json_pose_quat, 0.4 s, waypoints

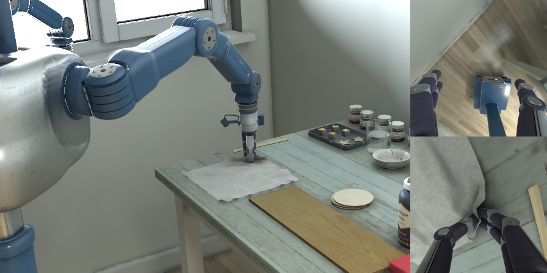R 650 -374 18, 2 0 -100, 95 31 2, 0, tips 0 -8 146, 12 6 148, -12 6 148. L 658 226 187, 0 0 -100, 0 -100 0, 126, tips 0 75 145, 12 -74 147, -12 -74 147. Camera -1117 -874 759, 88 32 -34, 31 -95 -8
{"right": {"position": [0.650, -0.374, 0.018], "rotation": [0.006, 0.587, 0.809, 0.006], "gripper": 0.000, "thumb": [0.000, -0.008, 0.146], "index": [0.012, 0.006, 0.148], "middle": [-0.012, 0.006, 0.148]}, "left": {"position": [0.658, 0.226, 0.187], "rotation": [0.001, -1.000, -0.001, 0.001], "gripper": 0.126, "thumb": [0.000, 0.075, 0.145], "index": [0.012, -0.074, 0.147], "middle": [-0.012, -0.074, 0.147]}}

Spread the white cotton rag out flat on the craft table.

{"right": {"position": [0.635, -0.379, 0.040], "rotation": [0.003, 0.586, 0.810, 0.001], "thumb": [0.000, 0.006, 0.139], "index": [0.012, -0.007, 0.141], "middle": [-0.012, -0.007, 0.141]}, "left": {"position": [0.659, 0.225, 0.187]}}
